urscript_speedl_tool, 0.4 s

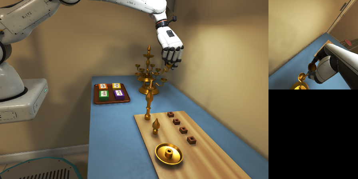R 206 188 809, 4 97 23, 49 18 -85, 17, tips 21 38 176, 22 90 178, 10 64 89, -14 61 79, -31 60 72. Base. Camera 392, 2 39 92, 100 -5 0

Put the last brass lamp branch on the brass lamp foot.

speedl(in_tool([-0.088, -0.083, 0.041, -0.27, 0.15, 0.62]), a=5)
rq_move(250)
set_thumb([0.000, 0.000, 0.000])
set_index([0.000, 0.000, 0.000])
set_middle([0.000, 0.000, 0.000])
set_ring([0.000, 0.000, 0.000])
set_little([0.000, 0.000, 0.000])
set_base([0.000, 0.000, 0.000])
